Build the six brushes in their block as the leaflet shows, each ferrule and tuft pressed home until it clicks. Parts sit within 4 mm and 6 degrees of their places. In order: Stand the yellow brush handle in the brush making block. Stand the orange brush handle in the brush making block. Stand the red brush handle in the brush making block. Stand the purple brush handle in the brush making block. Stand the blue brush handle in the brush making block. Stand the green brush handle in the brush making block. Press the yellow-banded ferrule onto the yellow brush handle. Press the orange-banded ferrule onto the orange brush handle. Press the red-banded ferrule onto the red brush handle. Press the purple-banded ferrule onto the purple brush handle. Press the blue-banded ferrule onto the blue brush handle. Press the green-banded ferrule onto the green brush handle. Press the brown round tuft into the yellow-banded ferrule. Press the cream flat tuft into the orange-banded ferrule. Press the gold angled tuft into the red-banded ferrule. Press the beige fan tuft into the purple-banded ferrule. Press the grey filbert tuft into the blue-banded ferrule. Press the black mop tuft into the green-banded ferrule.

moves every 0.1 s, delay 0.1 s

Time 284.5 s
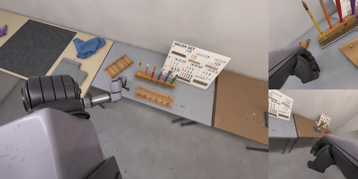C568 R598642197500600501590500544023t515527624i522566625m505566625r489540566l473538560e524648157 L478712347500600500480500402023t515473624i522435625m505436625r489460564l473462558e407642280 E564568

Li499509497m500511496r500500497l500500498
Lt501483495l500500498
L500500500t501482495r500500497l500500498
L501499500r500499497l500500498
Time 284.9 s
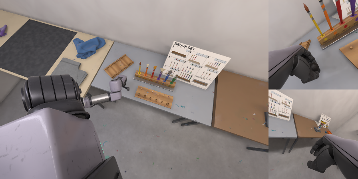C568 R598642197500600500590500544023t515527624i522566625m505566625r489540566l473538560e524648157 L478711347500600500480500402022t515473624i522436625m505436626r489460561l473462555e406641281 E564568

L506492499500501500500t501481495l500499498
L513484497t502481494i499509497m500511495r500499498l500499498
L525475495500502500500t502480494r500499498l500499498
L535469494500502500500
